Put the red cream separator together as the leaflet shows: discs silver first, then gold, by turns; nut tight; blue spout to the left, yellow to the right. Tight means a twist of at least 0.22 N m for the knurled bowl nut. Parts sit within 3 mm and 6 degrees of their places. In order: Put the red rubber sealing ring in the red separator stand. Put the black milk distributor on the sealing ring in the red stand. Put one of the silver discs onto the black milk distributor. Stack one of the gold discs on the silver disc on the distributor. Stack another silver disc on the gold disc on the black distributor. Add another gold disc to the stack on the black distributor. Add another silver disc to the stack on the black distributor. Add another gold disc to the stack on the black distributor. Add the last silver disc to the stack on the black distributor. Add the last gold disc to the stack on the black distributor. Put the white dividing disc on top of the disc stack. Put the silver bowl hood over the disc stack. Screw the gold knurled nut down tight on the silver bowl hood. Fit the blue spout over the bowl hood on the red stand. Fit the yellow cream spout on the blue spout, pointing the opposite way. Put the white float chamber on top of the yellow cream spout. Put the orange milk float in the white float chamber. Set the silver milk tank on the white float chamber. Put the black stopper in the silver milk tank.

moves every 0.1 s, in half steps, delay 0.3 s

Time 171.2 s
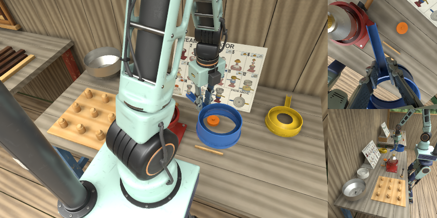C547 R525642388500600501587499549021e503504336

R408462539501468502500
R406462540501468502500
R407470537498470501500
R405478538498470501500
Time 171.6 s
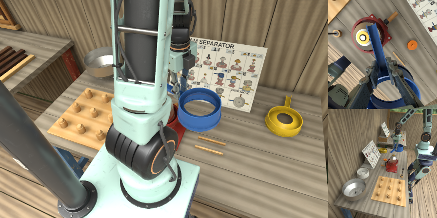C547 R502632398500600501571499570021e495502334

R403492538501468502500
R408502539501470502500
R424516530501476502500
R445532524501484502500
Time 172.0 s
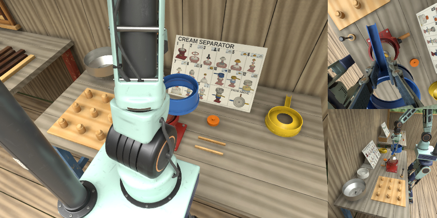C547 R481626406500600500553500585021e491502336

R469552514501492502500
R490568506500496500500
R501576502
R504572499502500499500
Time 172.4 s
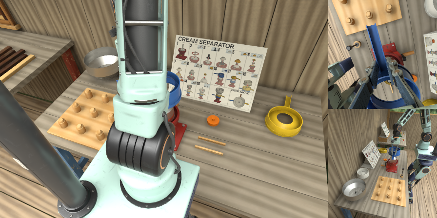C547 R466632412500600500538500592021e491505347

R503560497
R501546497
R502524499
hold
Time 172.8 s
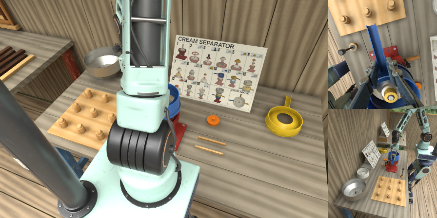C547 R466648412499600500537500593021e492511359

R500498500
hold
R500500500
R500508500
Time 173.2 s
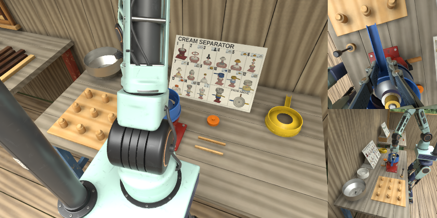C547 R466652412499600501537500593021e492514363

R500518500497500499500
R499522503
R499522503
R500518500
